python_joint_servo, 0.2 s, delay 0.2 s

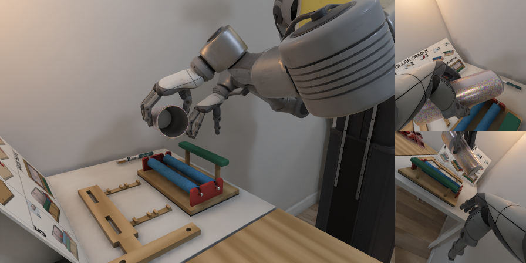R joints -24 14 -15 143 12 -74 -3, 369 -240 81, 9 3 -100, 93 34 10, 104, tips 9 -10 133, 25 112 135, 7 113 135, -11 113 131. L joints 57 34 -82 125 13 -85 108, 542 -36 193, 11 -26 -96, -99 0 -12, 68, tips 12 -10 134, 25 -94 135, 7 -94 135, -11 -93 131. Torso joints 820. Base. Camera 635 615 351, -25 -93 -28, -97 26 1
right.servo_j([-0.415, 0.250, -0.256, 2.498, 0.206, -1.293, -0.056])
right.gripper.move(0.104)
right.move_thumb(0.009, -0.010, 0.133)
right.move_index(0.025, 0.112, 0.135)
right.move_middle(0.007, 0.113, 0.135)
right.move_ring(-0.011, 0.113, 0.131)
left.servo_j([0.991, 0.590, -1.427, 2.182, 0.218, -1.489, 1.887])
left.gripper.move(0.068)
left.move_thumb(0.012, -0.010, 0.134)
left.move_index(0.025, -0.094, 0.135)
left.move_middle(0.007, -0.094, 0.135)
left.move_ring(-0.011, -0.093, 0.131)
torso.move(0.820)
base.move(0.000, 0.000, 0.000)

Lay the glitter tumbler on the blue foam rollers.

right.servo_j([-0.419, 0.248, -0.257, 2.489, 0.205, -1.281, -0.060])
left.servo_j([0.916, 0.575, -1.361, 2.184, 0.291, -1.533, 2.012])
left.gripper.move(0.053)
left.move_thumb(0.015, -0.055, 0.123)
left.move_index(0.024, -0.069, 0.133)
left.move_middle(0.006, -0.079, 0.133)
left.move_ring(-0.011, -0.087, 0.131)
torso.move(0.824)
